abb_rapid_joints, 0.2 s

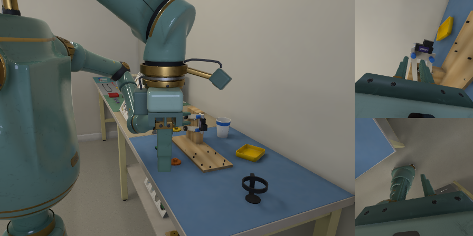R joints -23 137 23 119 143 -73 62, 388 -292 299, 0 0 -100, 0 -100 0, 36. L joints 71 56 -116 114 0 -110 69, 511 332 168, 95 30 0, 0 0 -100, 30. Torso joints 413. Base. Camera 373 -666 486, 9 95 -30, 100 -9 2
T_ROB_R: MoveAbsJ [-22.9,136.5,23.3,119.2,143.2,-73.1,61.9], vmax, fine, tool0;
T_ROB_R: g_MoveTo 35.7;
T_ROB_L: MoveAbsJ [70.6,55.5,-116.4,114.1,-0.5,-109.7,68.9], vmax, fine, tool0;
T_ROB_L: g_MoveTo 29.7;
Set_torso [412.6];
Set_base [0.0,0.0,0.0];

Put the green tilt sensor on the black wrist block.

T_ROB_R: MoveAbsJ [-23.0,136.5,23.3,119.2,143.2,-73.0,61.9], vmax, fine, tool0;
T_ROB_L: MoveAbsJ [70.2,55.5,-116.1,114.0,-0.7,-109.7,68.8], vmax, fine, tool0;
